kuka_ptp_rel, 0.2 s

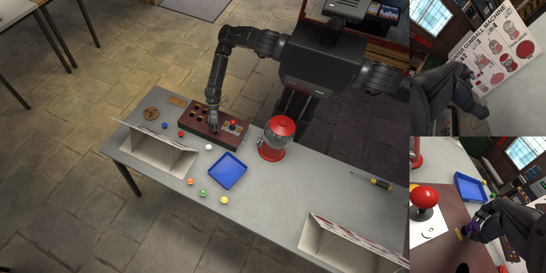R joints -55 47 9 110 74 -22 -46, 233 -352 906, 3 2 -100, 87 50 4, 22, tips 12 19 104, 20 53 105, 5 54 105, -8 36 47, -18 35 43. L joints -52 45 51 110 74 -55 -19, 294 532 1072, 0 0 -100, -100 0 0, 33, tips 13 -8 92, 13 -70 93, 5 -37 62, -8 -34 55, -18 -33 50. Torso joints 941. Base. Camera 982 -34 2090, -48 -25 -84, -46 89 0

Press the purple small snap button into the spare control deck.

R: PTP_REL {A1 0.36, A2 -0.43, A3 -0.07, A4 -0.25, A5 0.07, A6 -0.30, A7 -0.46}
R: GRIP(6.7)
L: GRIP(33.1)
